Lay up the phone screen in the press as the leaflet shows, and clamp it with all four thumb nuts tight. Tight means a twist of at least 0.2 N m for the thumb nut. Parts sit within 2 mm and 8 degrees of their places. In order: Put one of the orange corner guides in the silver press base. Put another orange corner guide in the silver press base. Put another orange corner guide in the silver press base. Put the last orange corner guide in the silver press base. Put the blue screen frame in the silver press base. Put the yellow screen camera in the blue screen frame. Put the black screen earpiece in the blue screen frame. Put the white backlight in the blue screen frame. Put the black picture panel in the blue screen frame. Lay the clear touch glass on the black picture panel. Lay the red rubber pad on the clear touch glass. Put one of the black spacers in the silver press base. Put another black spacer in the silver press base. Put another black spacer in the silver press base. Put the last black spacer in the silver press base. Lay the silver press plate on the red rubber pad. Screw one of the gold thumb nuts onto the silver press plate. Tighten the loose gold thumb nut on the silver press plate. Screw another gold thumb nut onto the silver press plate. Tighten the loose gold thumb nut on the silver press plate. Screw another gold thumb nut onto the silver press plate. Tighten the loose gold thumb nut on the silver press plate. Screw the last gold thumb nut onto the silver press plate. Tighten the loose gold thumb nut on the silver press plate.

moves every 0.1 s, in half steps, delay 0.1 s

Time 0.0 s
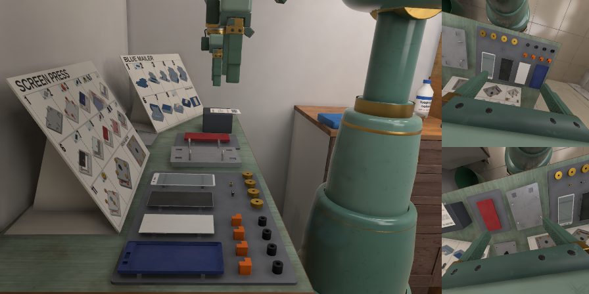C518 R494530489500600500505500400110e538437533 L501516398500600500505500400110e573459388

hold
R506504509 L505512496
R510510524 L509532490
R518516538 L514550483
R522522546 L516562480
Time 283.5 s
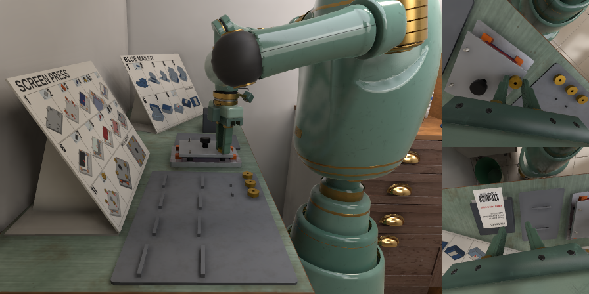C518 R498546546500600501518500402040e538498606 L501573465500600500541500409027e504508393

L502500501500602500500e507520500
L500500500500602500500e507518500
L500500500500602500500e506518499
L501500498500602500500e506518499
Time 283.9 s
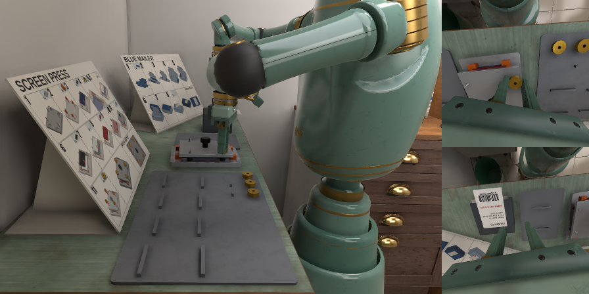C518 R498546546500600501518500402040e538498606 L501573465500600500467500405027e505512393

L500500500500602500500e507518500
L500500500500604500500e507518500
L500500500500602500500e506518502
L500500500500602500500e506518502
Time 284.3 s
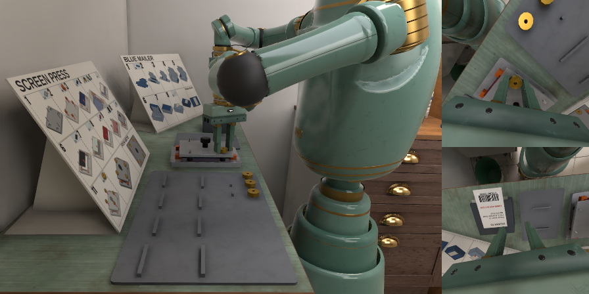C518 R498546546500600501518500402040e538498606 L501573465500600500410500456027e507516393

L500500500500602500500e508518503
L500500500500602500500e509518501
L501500498500602500500e509518501
L501500498500604500500e509520501
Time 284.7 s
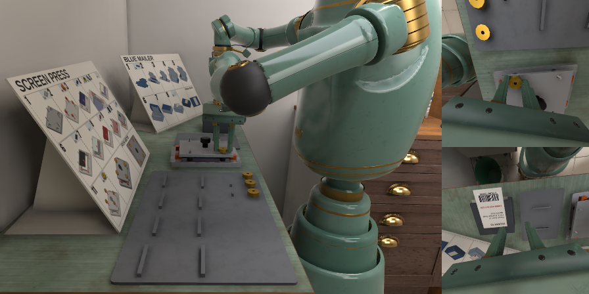C518 R498546546500600501518500402040e538498606 L501573465500600500405500531027e508520393

L501500498502602501500
L500500500502602501500
L500500500500602500500
L501500498500602500500e509520504
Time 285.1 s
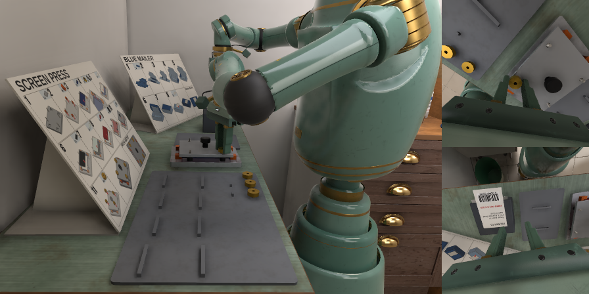C518 R498546546500600501518500402040e538498606 L501573465500600500454500589027e510523393

L502500501500602500500e511524505
L502500501502604501500e511522505
L502500501502602501500e511520505
L502500501500602500500e513522506
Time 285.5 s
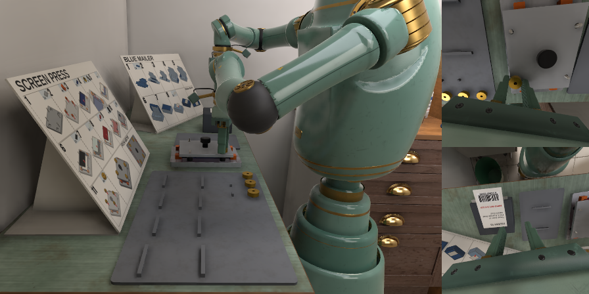C518 R498546546500600501518501402040e538498606 L501573465501600500530499596027e512528394

L502500501500602500500e513522506
L500500500500602500500e513522506
L500500500500604500500
L502500501502604501500
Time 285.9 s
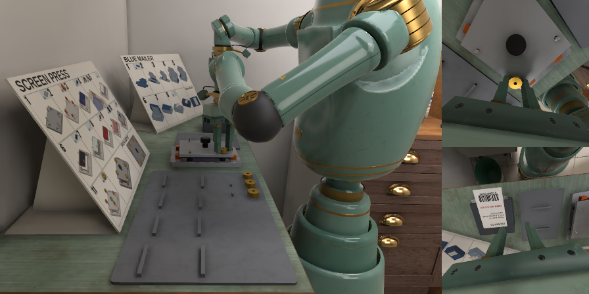C518 R498546546500600501518500402040e538498606 L501573465501600499588500547026e515532395

L500500500502602501500
L500500500500598500500e516524508
L500500500500584500500e515522510
L500500500500562500500e510516507
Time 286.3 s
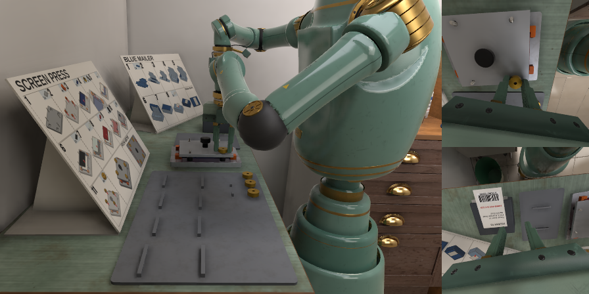C518 R498546546500600501518500402040e538498606 L501573465500600500597500475027e518536397

L500500500500534500500
hold
hold
L500500500500500500510
